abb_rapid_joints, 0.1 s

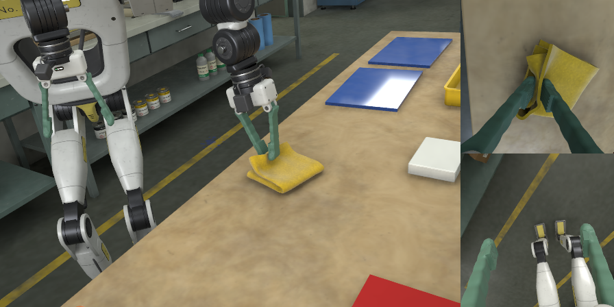R joints 139 -8 -96 100 -79 15 -162, 427 71 963, 0 0 -100, 0 -100 0, 124. L joints -27 129 36 111 -57 -4 97, 549 472 862, 16 14 -98, 69 69 21, 6. Torso joints 383. Camera 1434 287 1349, -88 10 -47, 18 98 -13
T_ROB_R: MoveAbsJ [139.3,-8.0,-96.0,99.9,-78.7,15.5,-161.6], vmax, fine, tool0;
T_ROB_R: g_MoveTo 124.0;
T_ROB_L: MoveAbsJ [-27.3,128.9,35.8,110.6,-57.4,-4.4,97.4], vmax, fine, tool0;
T_ROB_L: g_MoveTo 5.8;
Set_torso [383.3];

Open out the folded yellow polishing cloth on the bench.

T_ROB_R: MoveAbsJ [139.3,-8.0,-96.0,99.8,-78.7,15.5,-161.7], vmax, fine, tool0;
T_ROB_L: MoveAbsJ [-26.3,127.3,34.9,112.1,-57.9,-5.0,97.0], vmax, fine, tool0;
T_ROB_L: g_MoveTo 4.9;
